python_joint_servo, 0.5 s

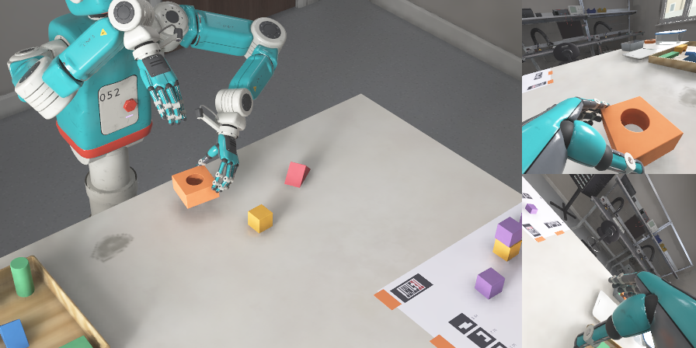R joints 115 21 -60 76 60 -106 52, 417 -81 349, 14 2 -99, 98 -14 13, 63, tips 10 -8 81, 14 69 82, 3 70 83, -8 70 80, -19 69 68. L joints 56 67 -75 130 47 -31 81, 304 62 68, -10 -68 -72, -99 14 0, 63, tips 10 8 81, 14 -69 82, 2 -68 83, -9 -64 80, -19 -63 70. Torso joints 403. Camera 1430 -700 1143, -61 49 -62, 62 79 1
right.servo_j([2.003, 0.371, -1.049, 1.326, 1.048, -1.850, 0.903])
right.gripper.move(0.063)
right.move_thumb(0.010, -0.008, 0.081)
right.move_index(0.014, 0.069, 0.082)
right.move_middle(0.003, 0.070, 0.083)
right.move_ring(-0.008, 0.070, 0.080)
right.move_little(-0.019, 0.069, 0.068)
left.servo_j([0.974, 1.171, -1.312, 2.270, 0.821, -0.540, 1.410])
left.gripper.move(0.063)
left.move_thumb(0.010, 0.008, 0.081)
left.move_index(0.014, -0.069, 0.082)
left.move_middle(0.002, -0.068, 0.083)
left.move_ring(-0.009, -0.064, 0.080)
left.move_little(-0.019, -0.063, 0.070)
torso.move(0.403)

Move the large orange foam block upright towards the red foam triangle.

left.servo_j([1.264, 1.327, -1.265, 2.270, 1.152, -0.909, 1.051])
left.gripper.move(0.053)
left.move_thumb(0.010, -0.016, 0.084)
left.move_index(0.013, -0.053, 0.084)
left.move_middle(0.003, -0.060, 0.083)
left.move_ring(-0.009, -0.062, 0.080)
left.move_little(-0.019, -0.061, 0.072)
